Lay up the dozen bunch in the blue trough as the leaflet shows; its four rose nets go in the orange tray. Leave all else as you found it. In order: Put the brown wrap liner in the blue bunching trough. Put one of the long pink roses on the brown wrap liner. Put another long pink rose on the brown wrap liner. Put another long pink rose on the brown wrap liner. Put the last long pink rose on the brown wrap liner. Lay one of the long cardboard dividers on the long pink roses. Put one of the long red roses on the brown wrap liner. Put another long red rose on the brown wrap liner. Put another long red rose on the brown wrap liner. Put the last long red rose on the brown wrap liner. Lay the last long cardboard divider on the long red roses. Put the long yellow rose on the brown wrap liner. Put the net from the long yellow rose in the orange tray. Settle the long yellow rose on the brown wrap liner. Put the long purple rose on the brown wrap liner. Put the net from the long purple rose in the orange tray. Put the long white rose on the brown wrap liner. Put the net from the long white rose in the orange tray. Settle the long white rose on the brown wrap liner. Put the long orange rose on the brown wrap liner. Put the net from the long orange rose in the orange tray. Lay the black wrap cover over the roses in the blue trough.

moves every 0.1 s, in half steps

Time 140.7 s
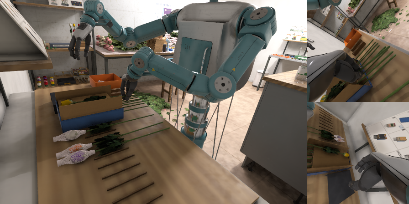C526 R421541441486599504473500404041t515519624i522575626m504575625e464526517 L476580420488599493555500417000t513456623i520450625m504449624e559549385

hold
hold
L502492501496504507500
L503482503493508512500
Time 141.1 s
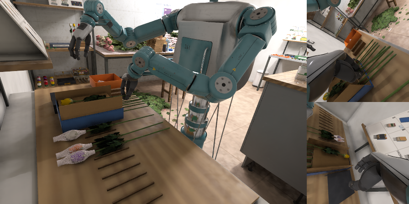C526 R421541441486599504473500404041t515519624i522575626m504575625e464526517 L476578420485598491554501416000t512456622i520450625m504448624e560549385

L505472505489512520500
L505466505486514526500
L505466505483514529500
L503466505483514531500t504489496i500511495m500503499
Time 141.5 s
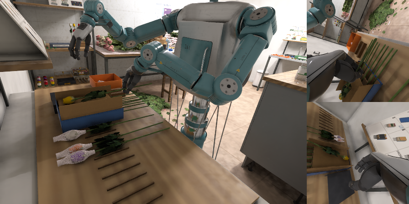C526 R421541441486599504473500404041t515519624i522575626m504575625e464526517 L476572421468593484546500411000t512456622i520451625m504448624e563549382

L501466504483510531500t504492497i500508496m500502499
L499466504484506533500t504491497i500509496
L499468502484504535500
L497470505484502535500
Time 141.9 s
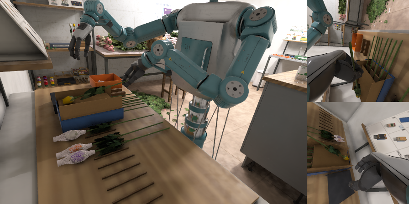C526 R421541441486599504473500404041t515519624i522575626m504575625e464526517 L475564421443578474541500409000t512455622i521451625m504448624e568551380

L498472507484496533500t504490496m501503499
L501474510483490531500
L506480513486486526500i499510496
L507488513491484521500t504490496
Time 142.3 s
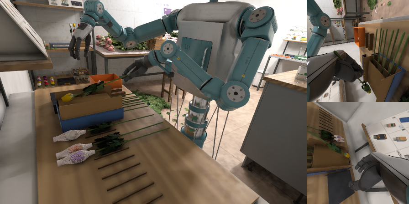C526 R421541441486599504473500404041t515519624i522575626m504575625e464526517 L475558423431561461548499412000t513455622i521451625m504448624e572555383

L506492509493486514500t503495499i499507498m500502500
L506494507496490509500t503497499i499505498m500501500
Lt503496499i499506498
Lm500502499
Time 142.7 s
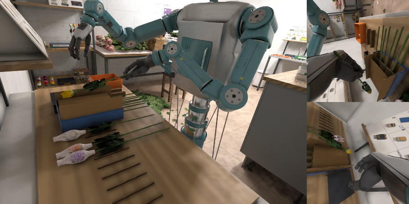C526 R421541441486599504473500404041t515519624i522575626m504575625e464526517 L476557424430556456553500415000t513457623i521450625m504448625e574558387

hold
hold
Lt503494498
L500502500498498501500
L498512494498492501500
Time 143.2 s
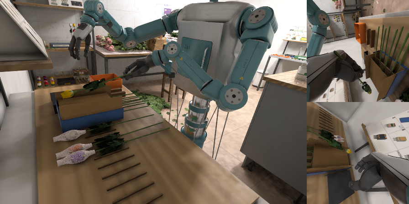C526 R421541441486599504473500404041t515519624i522575626m504575625e464526517 L476557424430556455554500416000t513457623i521451625m504448625e574558387

L497524490498488501500
L497534488499488502500
L497540490500492500500
L500538492505498495500
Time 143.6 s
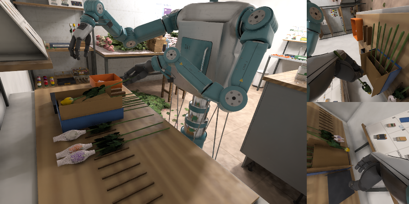C526 R421541441486599504473500404041t515519624i522575626m504575625e464526517 L476564422434556450560499420000t513457623i521451625m504448625e577561390

L503536495509502487500
L503534497515504479500
L504534499520504472500i499505498
L506536498521506470500
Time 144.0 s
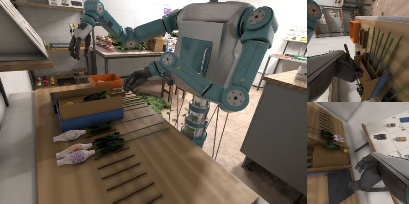C526 R421541441486599504473500404041t515519624i522575626m504575625e464526517 L476571421440567456558499419000t513457623i521451625m504448624e576560388

L506534498521506470500
L505532495518506473500t503493498i500505498
L503528495515504477500
L503522497510504483500t504492497
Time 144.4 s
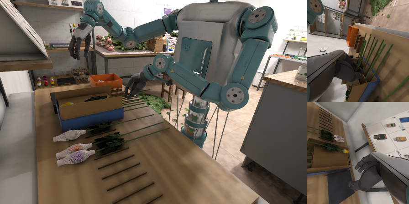C526 R421541441486599504473500404041t515519624i522575626m504575625e464526517 L478580421455584470555499416000t512457623i521452625m504448624e573557386

L502512499508502490500t504491497i499505498m500503499
L500504500505502495500
Lt504490497
hold
